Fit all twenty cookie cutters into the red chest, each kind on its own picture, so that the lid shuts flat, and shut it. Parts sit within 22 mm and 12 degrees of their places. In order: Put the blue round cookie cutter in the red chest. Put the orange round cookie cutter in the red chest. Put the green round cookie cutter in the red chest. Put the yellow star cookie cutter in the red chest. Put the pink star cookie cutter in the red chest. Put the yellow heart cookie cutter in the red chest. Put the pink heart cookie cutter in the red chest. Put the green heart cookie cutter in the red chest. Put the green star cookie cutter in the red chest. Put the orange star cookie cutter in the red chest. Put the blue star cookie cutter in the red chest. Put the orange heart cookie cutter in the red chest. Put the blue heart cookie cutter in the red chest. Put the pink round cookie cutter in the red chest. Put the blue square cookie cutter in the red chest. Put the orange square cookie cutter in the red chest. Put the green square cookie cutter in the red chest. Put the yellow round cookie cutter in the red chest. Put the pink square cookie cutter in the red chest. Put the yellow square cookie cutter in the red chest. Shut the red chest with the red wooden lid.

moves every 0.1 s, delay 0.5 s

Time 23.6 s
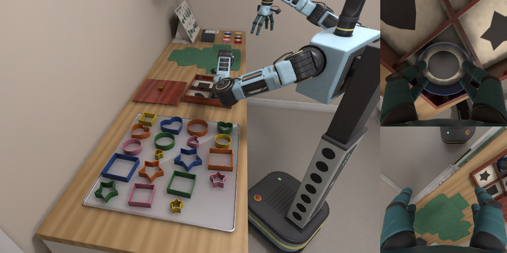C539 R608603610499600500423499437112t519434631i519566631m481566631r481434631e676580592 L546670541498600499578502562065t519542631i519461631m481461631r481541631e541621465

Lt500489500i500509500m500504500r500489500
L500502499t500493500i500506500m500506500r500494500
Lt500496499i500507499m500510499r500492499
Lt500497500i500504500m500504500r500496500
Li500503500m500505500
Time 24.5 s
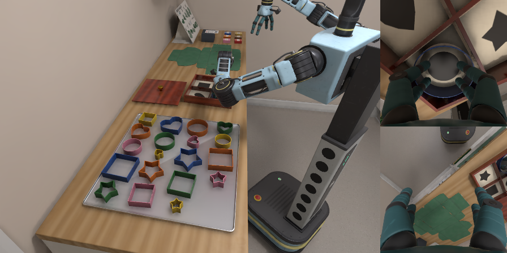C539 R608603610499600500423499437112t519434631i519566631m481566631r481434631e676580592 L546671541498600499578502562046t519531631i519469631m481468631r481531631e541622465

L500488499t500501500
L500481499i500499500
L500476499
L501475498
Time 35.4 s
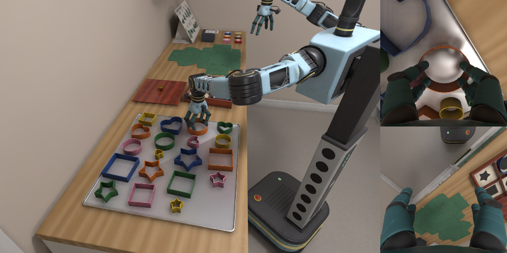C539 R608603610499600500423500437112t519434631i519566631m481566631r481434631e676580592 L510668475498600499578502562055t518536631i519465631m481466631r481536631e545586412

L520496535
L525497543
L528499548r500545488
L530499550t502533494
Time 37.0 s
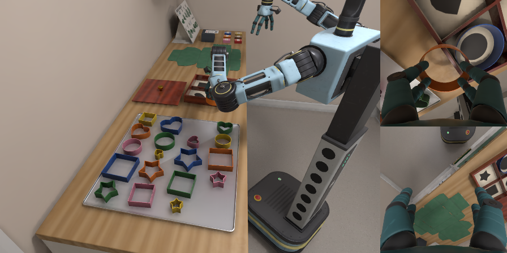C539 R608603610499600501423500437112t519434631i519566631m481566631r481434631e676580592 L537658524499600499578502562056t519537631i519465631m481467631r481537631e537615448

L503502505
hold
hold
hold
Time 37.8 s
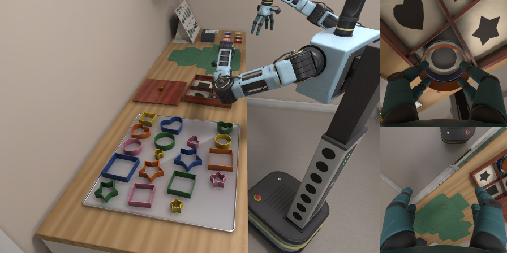C539 R608603610499600500423499437112t519434631i519566631m481566631r481434631e676580592 L547659540498600499578502562056t519537631i519465631m481467631r481537631e540619465

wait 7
L501500499
L501501499
L501503499
L501505499
L501507499
L501509499
L501511499
L501512499
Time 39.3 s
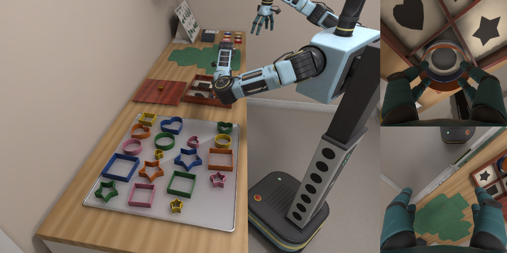C539 R608603610499600500423499437112t519434631i519566631m481566631r481434631e676580592 L547660540498600499578502562056t519537631i519465631m481467631r481537631e540619465

L501512500
L501511500
L500510499
L500509499
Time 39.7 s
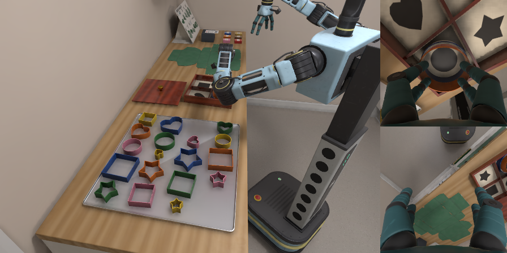C539 R608603610499600500423499437112t519434631i519566631m481566631r481434631e676580592 L547662540498600499578502562056t519537631i519465631m481467631r481537631e540620465

L500507499
hold
L501502499
hold
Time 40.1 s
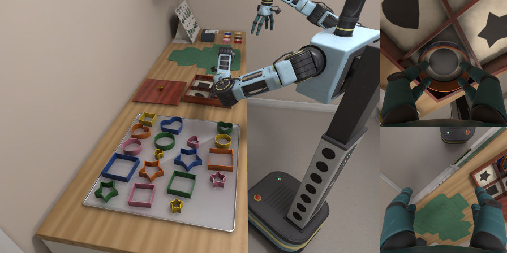C539 R608603610499600500423499437112t519434631i519566631m481566631r481434631e676580592 L547667540498600499578502562056t519537631i519465631m481467631r481537631e541621465

hold
hold
hold
hold
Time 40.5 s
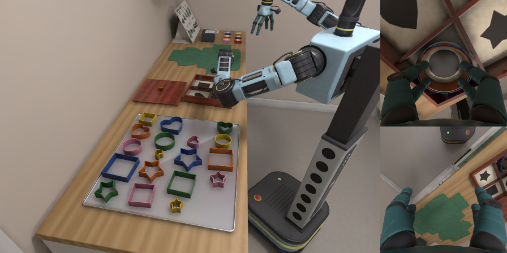C539 R608603610499600500423499437112t519434631i519566631m481566631r481434631e676580592 L546669540498600499578502562056t519537631i519465631m481467631r481537631e541622464

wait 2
Lt500500501i500497501m500491501r500503501
Lt500491501i500507501m500501501r500492501
Lt500489500i500510500m500504500r500489500
Lt500489499m500507500r500489500
Lm500505500r500494499
Li500503500m500505500r500496500
Li500501500m500502500r500499500
Lt500496499i500507498m500506498r500493498
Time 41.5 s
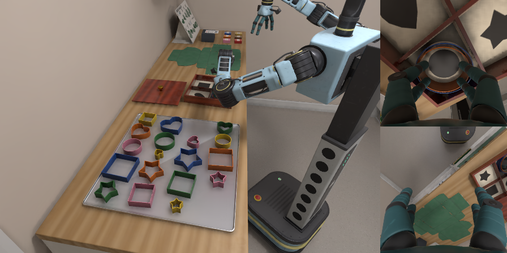C539 R608603610499600500423499437112t519434631i519566631m481566631r481434631e676580592 L547669540498600499578502562049t519533632i519467632m481466631r481533632e541622464

Lt500499500i500501500m500503500r500499500
L501498499
L501495499
L501488499t500501500
L501482499
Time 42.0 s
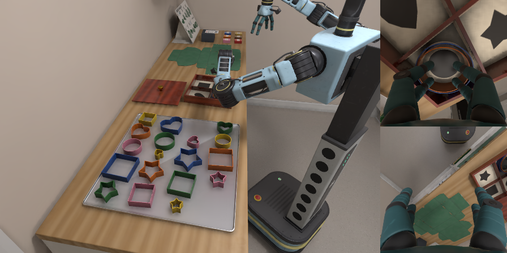C539 R608603610499600500423499437112t519434631i519566631m481566631r481434631e676580592 L547669540498600499578502562033t519524631i519475631m481473631r481525631e541622464

L501478499
L500478499
L498483496
L495490493
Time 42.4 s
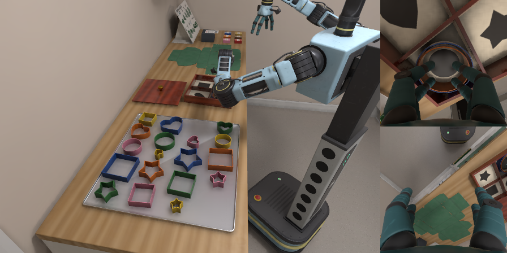C539 R608603610499600500423499437112t519434631i519566631m481566631r481434631e676580592 L547668540498600499578502562030t519523631i519477631m481476631r481523631e541622464

L488495485
L482498478
L476500469
L471501462
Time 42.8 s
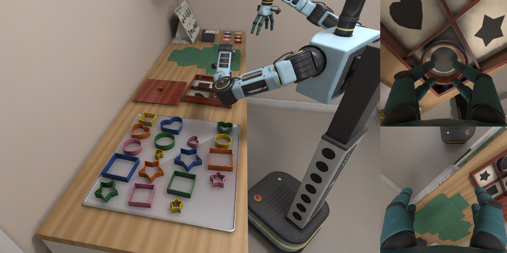C539 R608603610499600500423499437112t519434631i519566631m481566631r481434631e676580592 L546661540498600500578502562031t519524631i519476631m481476631r481523631e540620465

L467500458
L465500455
L463499454
L462500453
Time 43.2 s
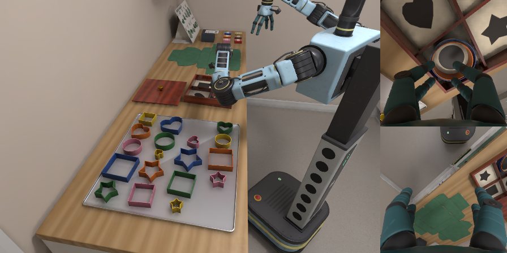C539 R608603610499600500423499437112t519434631i519566631m481566631r481434631e676580592 L542660535498600500578502562031t519524631i519476631m481476631r481523631e539618460

L462500453
L463500453
L464499454
L464500455
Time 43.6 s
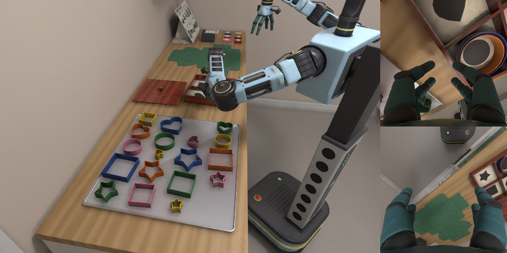C539 R608603610499600500423499437112t519434631i519566631m481566631r481434631e676580592 L530660521498600500578501562031t519524631i519476631m481476631r481523631e537614446

L464499455
L464499455
L464498455
L464499454
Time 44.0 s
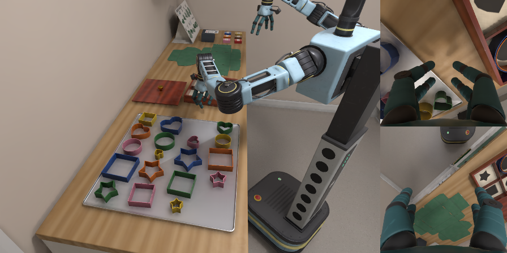C539 R608603610499600500423499437112t519434631i519566631m481566631r481434631e676580592 L517660505499600500578501562031t519524631i519476631m481476631r481523631e537607432

L464499453
L464499452
L463498452
L464498453
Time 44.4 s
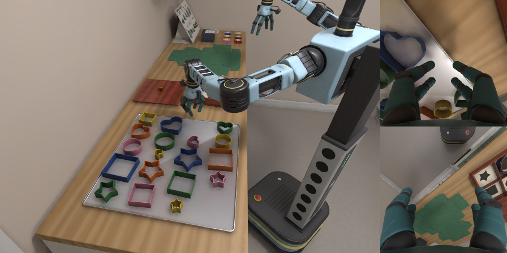C539 R608603610499600500423499437112t519434631i519566631m481566631r481434631e676580592 L504660489499600500578501562031t519524631i519476631m481476631r481523631e539599422

L466498456
L469499460
L474502466
L479506473
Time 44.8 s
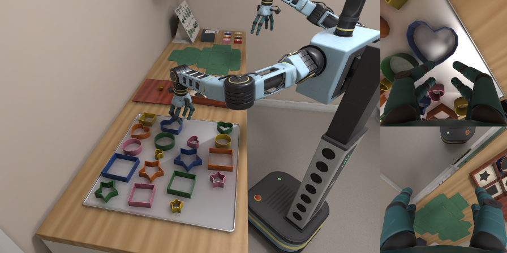C539 R608603610499600500423499437112t519434631i519566631m481566631r481434631e676580592 L491661473499600500578501562031t519524631i519476631m481476631r481523631e542593417

L486510481
L492512488
L497510494
L500506498
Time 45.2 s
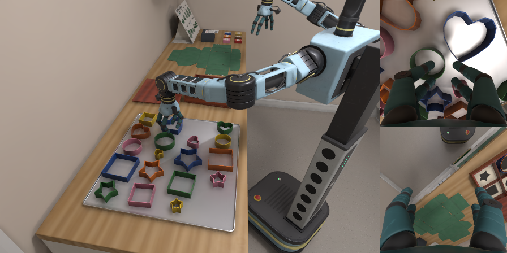C539 R608603610499600500423499437112t519434631i519566631m481566631r481434631e676580592 L479660458499600500578501562031t519524631i519476631m481476631r481523631e542591416

hold
hold
hold
hold
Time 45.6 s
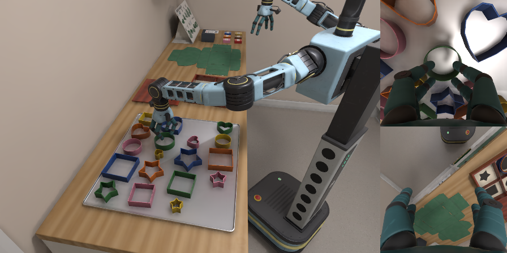C539 R608603610499600500423499437112t519434631i519566631m481566631r481434631e676580592 L473664452499600500578501562031t519524631i519476631m481476631r481523631e541594417

hold
L502499500
hold
hold
L502499500
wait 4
L501500501
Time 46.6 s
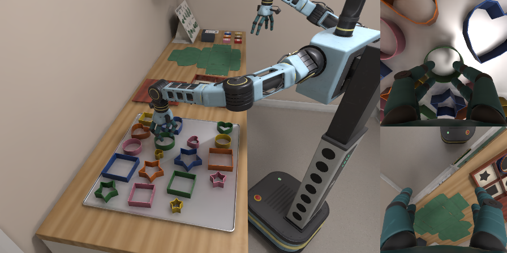C539 R608603610499600500423499437112t519434631i519566631m481566631r481434631e676580592 L473665452498600499578502562031t519524631i519476631m481476631r481523631e541595418

L501503501
L501506501
L501509501
L502511501
L502511501
L502509500
L502506500t500506500i500494500m500494500r500507500
L502503500t500508500i500491500m500492500r500509500
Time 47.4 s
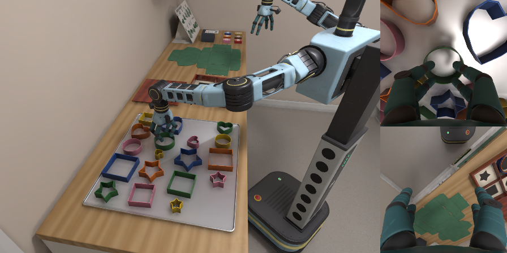C539 R608603610499600500423499437112t519434631i519566631m481566631r481434631e676580592 L473666452498600499578502562031t519524631i519476631m481476631r481523631e541595418

hold
hold
Lt500504500m500496500
Lt500504501i500496500m500495500r500504500
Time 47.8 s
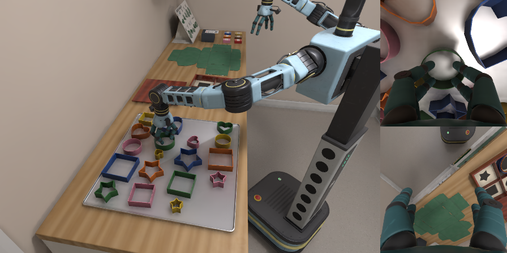C539 R608603610499600500423499437112t519434631i519566631m481566631r481434631e676580592 L473670452499600499578502562031t519524631i519476631m481476631r481523631e541597419

Lt500505501i500495500m500494500r500505500
hold
Lt500505500i500494500m500493500r500505500
Lt500506501m500492501
Li500493501m500491501r500506501
Lt500507501i500492501m500490501
L501500500r500507501
Lt501508500i500491500m500489501
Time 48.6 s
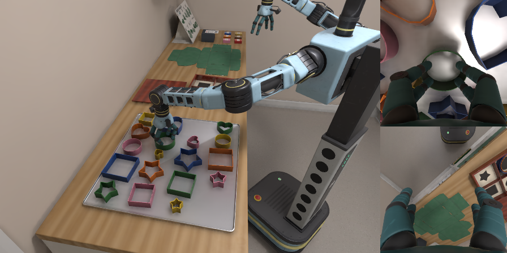C539 R608603610499600500423499437112t519434631i519566631m481566631r481434631e676580592 L473671452498600499578502562043t518530631i519471631m481471630r481530631e541597419

Li500491501
Li500490501m500488501r500508500
Lt501509500i500489501m500487501
Lm500486501r500509500
Lt500510501i500488501
Lm500485501r500510501
Lt500511501i500487501
Lm500484501r500511501
Lt500512500i500486501m500483501
hold
Li500485501m500482501r500512501
L501500499t501513501
L501498499i500484501m500481501r500513501
L501493499t501514500i500484500m500480500
L501486499t501514500i500483500r500513500
L501477500m500479500
L501472500t501515500r500514500
L502471502i500482499m500478499
L504474503m500477499r500515500
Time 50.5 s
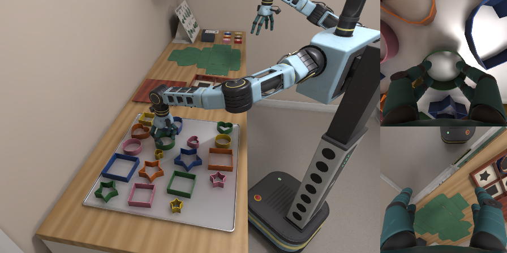C539 R608603610499600500423499437112t519434631i519566631m481566631r481434631e676580592 L473671452498600499578502562044t518530631i519470631m481471631r481530631e541597419

L508479508t501516500i500481499
L514486514m500476499r500516500
L521493522t501517500
L527496530i500480500m500475499
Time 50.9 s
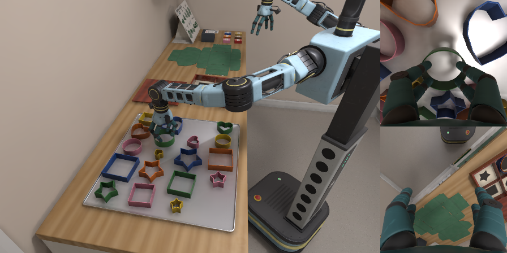C539 R608603610499600501423500437112t519434631i519566631m481566631r481434631e676580592 L473665452498600499578502562044t518530631i519470631m481471631r481530631e541595418

L532498536r500517500
L536498541t501518500i500479500m500474498
L538498544r500518500
L539498545t501519500i500478500m500473498
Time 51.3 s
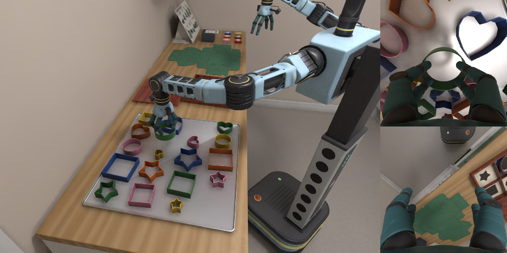C539 R608603610499600500423500437112t519434631i519566631m481566631r481434631e676580592 L475657455498600499578502562044t518530631i519470631m481471631r481530631e542592417

L540498545m500472498
L540498545r500519500
L541498546t501520500i500477500m500471498
L540499546r500520500
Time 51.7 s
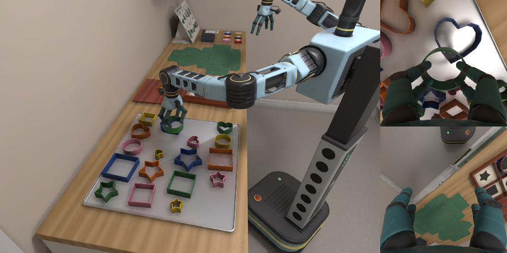C539 R608603610499600500423500437112t519434631i519566631m481566631r481434631e676580592 L485657466498600499578502562044t518530631i519470631m481471631r481530631e542591416

L540500546t502521500i500476499m500470498
L540501545e492523529
L540500545m500469497r500521499
L540500545t502522500i500475499
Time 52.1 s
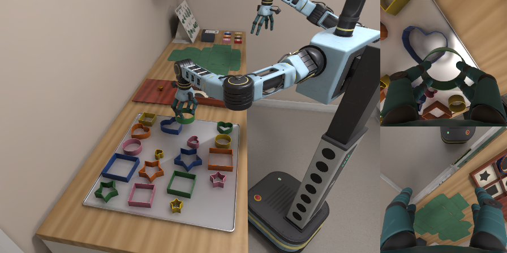C539 R608603610499600501423500437112t519434631i519566631m481566631r481434631e676580592 L498656482498600499578502562044t518530631i519470631m481470631r481530631e541594418

L540500545m500468497
L539500545i500474499r500522499
L539499544m500467497
L539499544t502523499i500473499m500466497
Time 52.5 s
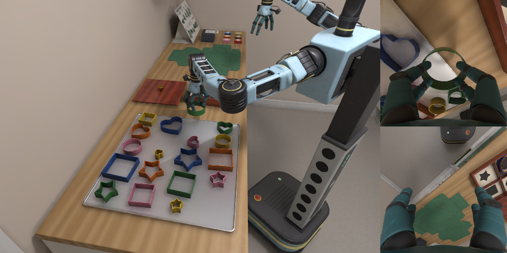C539 R608603610499600501423500437112t519434631i519566631m481566631r481434631e676580592 L511657498498600499578502562044t518531631i519470631m481470631r481530631e538602426

L539500543
L537500542i500473498m500465496r500523499
L533499538t502524499i500472498
L528499532m500464496
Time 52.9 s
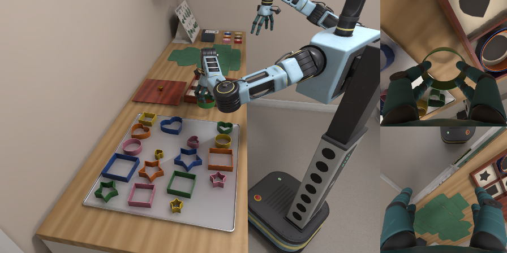C539 R608603610499600501423500437112t519434631i519566631m481566631r481434631e676580592 L524657514498600499578502562044t518531631i519470631m481471631r481531631e536610439

L522500525t502524498i500471498r500524499
L515501516t502525498m500463496
L509502509m500462496
Li500470498r500525499
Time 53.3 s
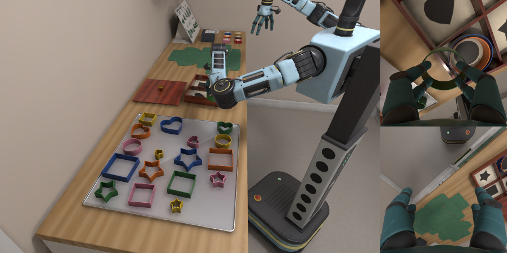C539 R608603610499600501423500437112t519434631i519566631m481566631r481434631e676580592 L537657529498600499578502562044t518531631i519470631m481471631r481531631e537616454

Lt502526498m500461495
Li500469497
L501500499m500460495r500526498
Lt502527498
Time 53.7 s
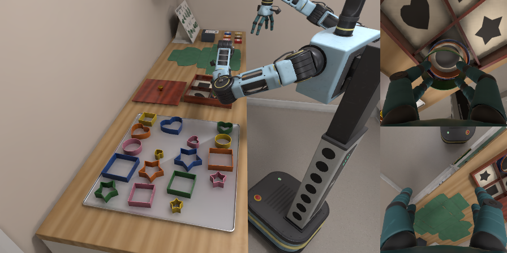C539 R608603610499600500423499437112t519434631i519566631m481566631r481434631e676580592 L545657539498600499578502562044t518531631i519470631m481470631r481531631e539618464

Li500468497m500459494
Lt502528498r500527498
hold
Li500467497m500458494r500528498
Lt502529498
L500500499m500457493
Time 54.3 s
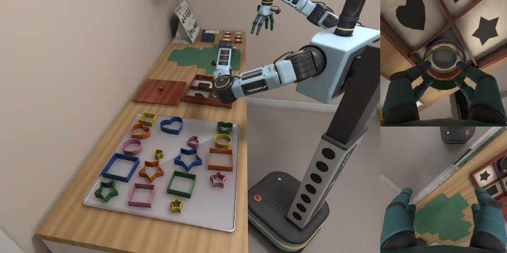C539 R608603610499600500423499437112t519434631i519566631m481566631r481434631e676580592 L546658540498600499578502562044t518530631i519470631m481470631r481531631e539618465

Lt502530497i500466496r500529498
hold
Li500465496m500456493
Lt502531497r500530498
hold
L501499499i500464496
Lt502532497r500531498
Lm500455492r500531497
Li500463495
Lm500454492r500532497
Li500462495
L501500500
L502501501r500533497
L502503501t503533497i500461495
L502505501
L502508500r500534497
L501509500i500460494
L501511499
L500513499i500459494
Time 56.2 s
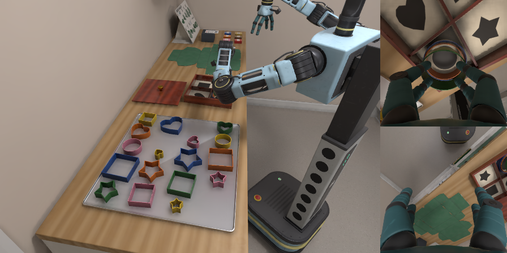C539 R608603610499600500423499437112t519434631i519566631m481566631r481434631e676580592 L546658540498600499578502562044t518530631i519470631m481470631r481531631e540618465

L501514499r500535496
L501514499
L501512499
L501510500i500458493r500536496
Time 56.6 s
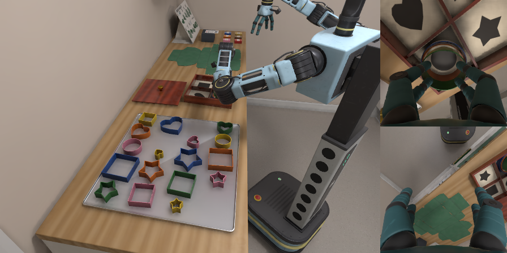C539 R608603610499600500423499437112t519434631i519566631m481566631r481434631e676580592 L547661540498600499578502562044t519531631i519470631m481470631r481531631e540619465

L501508500
Lt503534497i500457493
L501503499
Lr500537495
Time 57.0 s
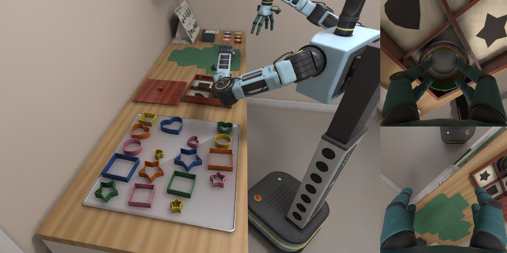C539 R608603610499600500423499437112t519434631i519566631m481566631r481434631e676580592 L547665540498600499578502562044t519531631i519470631m481470631r481531631e541621465

Li500456492
hold
Lr500538495
Li500455492
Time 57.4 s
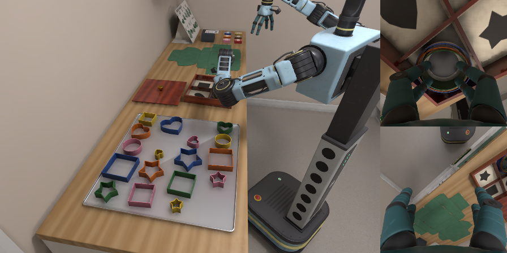C539 R608603610499600500423499437112t519434631i519566631m481566631r481434631e676580592 L547669541498600499578502562044t519531631i519470631m481470631r481531631e541622464

hold
Lr500539494
Li500455491
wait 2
Lt501506501i500489501m500489501r500509501
Lt500498501i500500501m500500501r500499501
Lt500496500i500503500m500503500r500496500
Lt500495499i500505500m500504500r500495500
Li500505499m500505499r500494499
Lt500492498i500511497m500511497r500488497
Lt500499500i500502500m500502500r500497500
Li500499501m500499501r500502501
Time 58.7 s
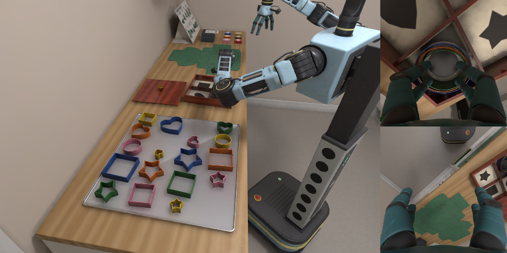C539 R608603610499600500423499437112t519434631i519566631m481566631r481434631e676580592 L547669541498600499578502562043t519530632i519470631m481470631r481530631e541622464

hold
L500496499
L501492499r500501500
L501485499m500499500
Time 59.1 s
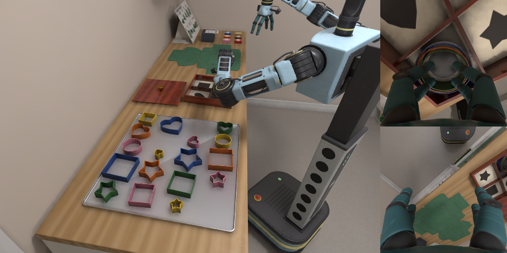C539 R608603610499600500423499437112t519434631i519566631m481566631r481434631e676580592 L547669541498600499578502562028t519522630i519478630m481478630r481521630e541622464

L501479499
L500474499
L500472499
L501476499e494487505
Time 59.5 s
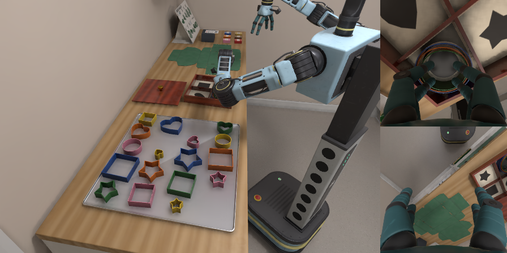C539 R608603610499600500423499437112t519434631i519566631m481566631r481434631e676580592 L547668541498600499578502562033t519525631i519475631m481476631r481525631e541622464

L501482500
L501489500
hold
hold
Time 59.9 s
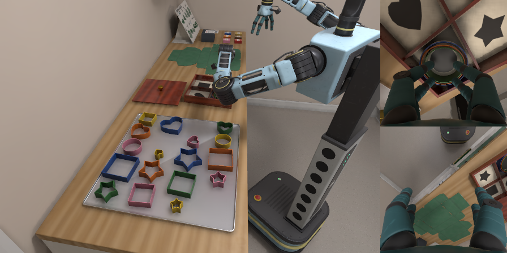C539 R608603610499600500423499437112t519434631i519566631m481566631r481434631e676580592 L547661540498600500578502562033t519525631i519475631m481475631r481525631e540620465

L501499499
hold
hold
Lt500502500i500499500m500499500r500501500
